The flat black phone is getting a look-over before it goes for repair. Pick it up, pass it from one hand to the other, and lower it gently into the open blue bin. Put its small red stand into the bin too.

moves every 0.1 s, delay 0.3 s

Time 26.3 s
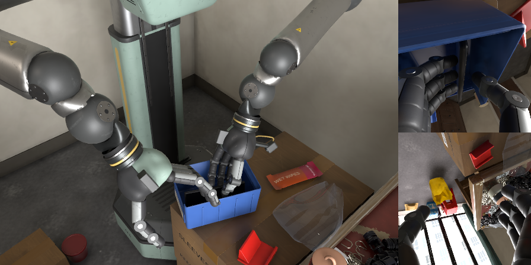C542 R487632343556580480575461554099t500441645i523557646m500557647r477558647e380558388 L507662386470586458521463409019t500520644i523482647m500483646r477483646e580579467

L500498500494501498500
L501498500495500498500
L501497500494500498500
L500497500494500498500
L501497500494500498500
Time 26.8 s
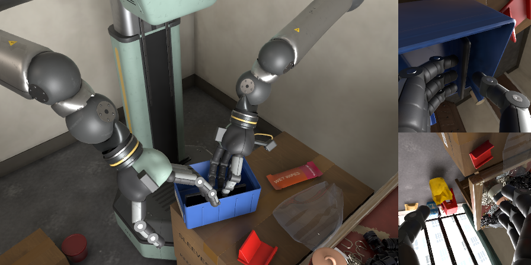C542 R487632343556580480575461554099t500441645i523557646m500557647r477558647e380558388 L507661385473582449519453414019t500520645i523482647m500482646r477483646e582580470

L501497500494500499500
L500498500495500499500
L500498501497500499500
L500498501498500499500
hold
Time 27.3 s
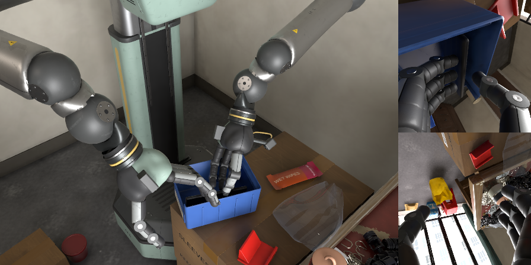C542 R487632343556580480575461554099t500441645i523557646m500557647r477558647e380558388 L507660384475577441518444419019t500520645i523482647m500482646r477483646e584582472

hold
L500499500498500500500
L501499500496500499500
L501499500494500498500
L500498500494500498500
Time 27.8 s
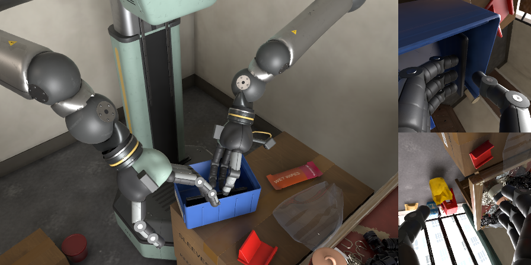C542 R487632343556580480575461554099t500441645i523557646m500557647r477558647e380558388 L507659384476576439517442421019t500520645i523482647m500482646r477483646e584582472

L500498501494500499500
L500498500494500499500
L500499500494500498500
L500499500494500498500
L500499501494500498500
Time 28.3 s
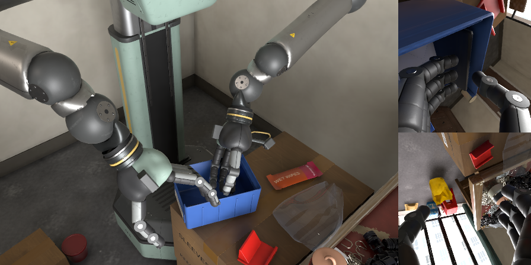C542 R487632343556580480575461554099t500441645i523557646m500557647r477558647e380558388 L508659383479569431516433428019t500520645i523482647m500482646r477483646e585584474

L501499501494500498500
L501498500495500499500
L501498500496500499500
hold
hold
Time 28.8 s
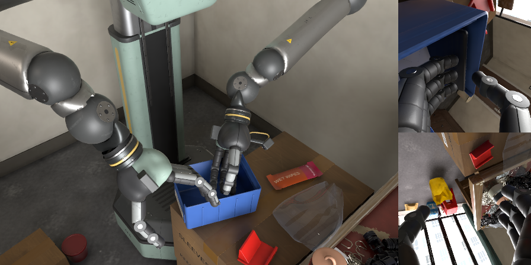C542 R487632343556580480575461554099t500441645i523557646m500557647r477558647e380558388 L508658382481563425513426434019t500520645i523482647m500482646r477483646e586585475

hold
L500492503
L499484504
L498475507
L498468509
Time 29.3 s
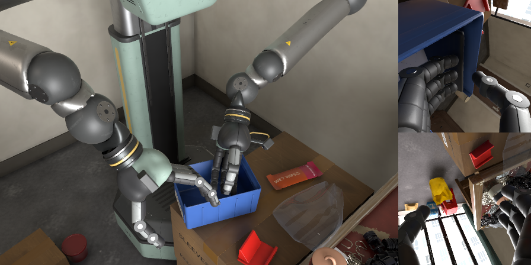C542 R487632343556580480575461554099t500441645i523557646m500557647r477558647e380558388 L508658382481561423513424436019t500520645i523482647m500482646r477483646e586585476

L501459510
R501499502 L507455511500499499500e511474503
R504501504500500502500 L524462517501498498500
R509503506500500504500e513495490 L541471525501496496500
R516505510500500505500 L550475529501495495500
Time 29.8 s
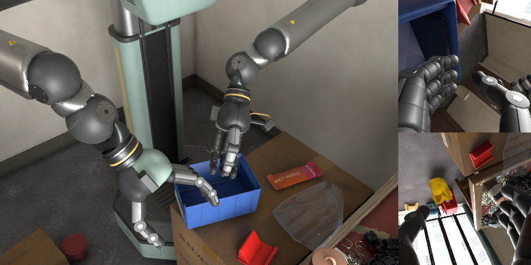C542 R487632343556580480575461554099t500441645i523557646m500557647r477558647e380558388 L508641386481561423513424437019t500520645i523482647m500482646r477483646e591575477

R520508513500499507500 L551476529501495495500
R524511516500499510500 L550478530502494495500
R528512517500499511500e547489476 L549477530502494495500
R531513520499499511500e555487476 L549476530501494495500
R532513521497499512500e560490479 L547477530500493495500
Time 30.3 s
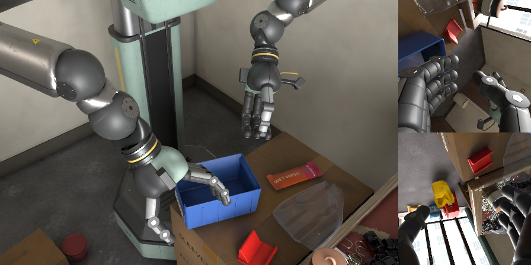C542 R494635347549585481578468554099t500441645i523557646m500557647r477558647e392555380 L531626399492563423512424436019t500520645i523482647m500482646r477483646e604562496

R530512521496499511500e558493484 L543479529500493496500
R526511518496499509500 L538481526501494496500
R521508514496499507500 L531485521501496496500e504487532
R516506512497499505500 L524487516500497497500
R510504508498499503500 L516492511500497498500
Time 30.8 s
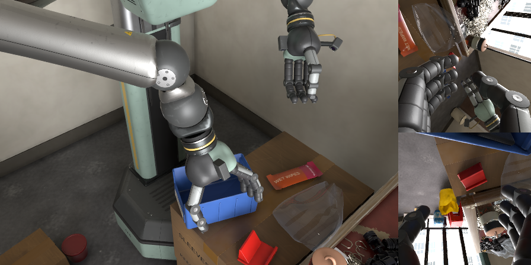C542 R511643357531593478581486556099t500441645i523557646m500557647r477558647e422551370 L557614415507564424513424437019t500520645i523482647m500482646r477483646e611552518

R506503505499499502500 L509495507
R503501502 L504497503
L500498501
hold
hold
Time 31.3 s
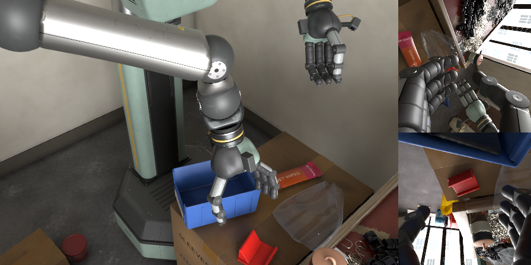C542 R517646362524594475581495558099t500441645i523557646m500557647r477558647e433550369 L567609421513564424513423437019t500520645i523482647m500482646r477483646e612550528

hold
hold
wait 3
R501504499502500502500
R503509496504499504500
R506514493505498506500
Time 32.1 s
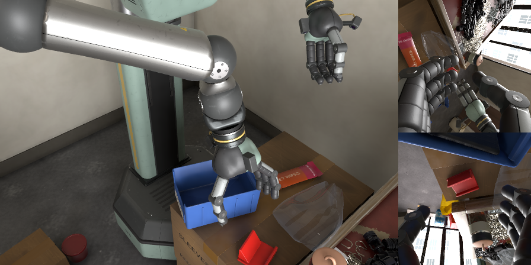C542 R517646362524594475581494558099t500441645i523557646m500557647r477558647e433550369 L567609421513564424513423437019t500520645i523482647m500482646r477483646e612550528

R507518490507498507500
R509522488509498508500
R509525487510498509500
R507527490508498507500
R506528493505498504500
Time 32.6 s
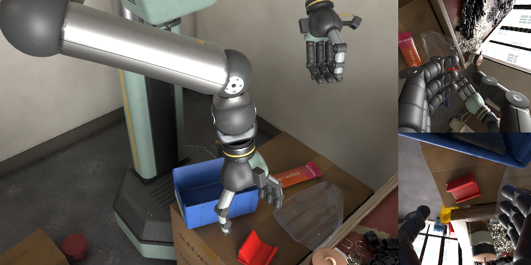C542 R520654358515598485580497560099t500441645i523557646m500557647r477558647e444554369 L567609421513564424513423437019t500520645i523482647m500482646r477483646e612550528

R503525497502499502500
R501521499 L498499501
R500516500
R500511500
hold
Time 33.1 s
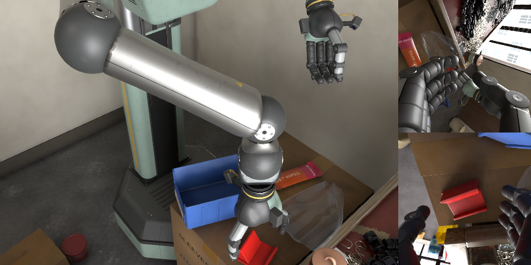C542 R523669353506600496579498562099t500441645i523557646m500557647r477558647e456562372 L567609421513564424513423437019t500520645i523482647m500482646r477483646e612549528

R499501501
hold
hold
Rt500509500i500490500
Rt500526501i500481501
Ri500481501
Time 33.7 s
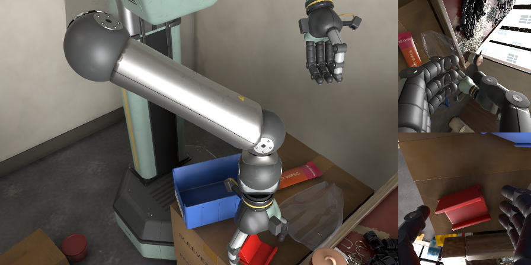C542 R523673353506600496579498562099t500441645i523557646m500557647r477558647e457564372 L567609421513564424513423437019t500520645i523482647m500482646r477483646e612550528

Rt500520499i500483500
Rt500512498i500487499
Rt500506499
Rt500510497i500488499
Rt500515495i500486498
